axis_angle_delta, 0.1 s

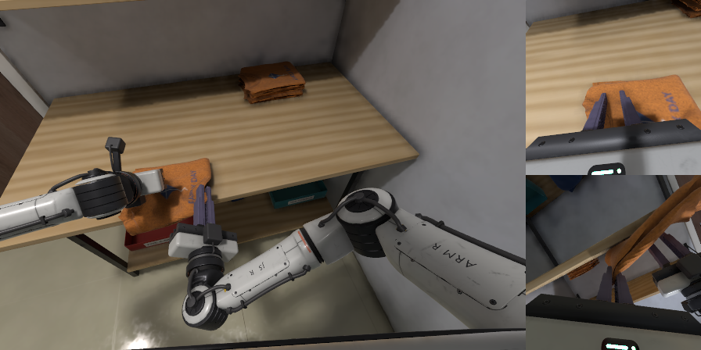R 463 126 834, 98 15 -11, -6 80 59, 7. L 537 282 806, 69 14 -71, 20 -98 0, 30. Base. Head -3 52. Camera 145 -4 1294, 62 -3 -78, -5 -100 0

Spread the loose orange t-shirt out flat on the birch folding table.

right position: -0.1 0.1 0.3; rotation: -1.00 0.03 0.06 8.2; gripper: 0.6
left position: 0.0 0.0 -0.2; rotation: 0.22 0.97 -0.09 0.3
base: 0.0 0.0 0.0
